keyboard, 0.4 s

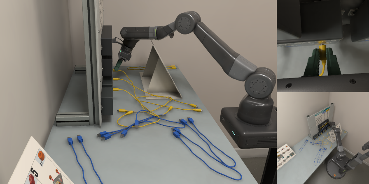R -121 533 1559, -44 90 -5, -9 1 100, 12. Base. Camera 613, 1 40 92, 100 -2 0

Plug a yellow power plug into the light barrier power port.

> d2 l1 x12
